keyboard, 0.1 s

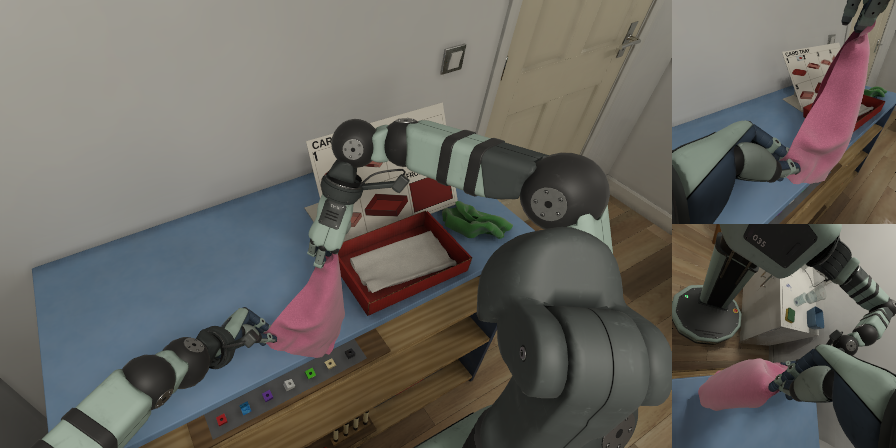R -6 575 509, -7 95 31, -36 27 -89, 0, tips 8 46 101, 17 36 103, 4 59 105, -11 46 102. L -118 718 430, 65 74 14, 27 -6 -96, 0, tips 12 -33 106, 17 -42 106, 3 -40 106, -11 -39 102. Base. Camera 911, 0 71 71, 100 0 0

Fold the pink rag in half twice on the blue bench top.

R> d3 f6 s2 k1 e3 L> a5 r3 s4 k1 j3
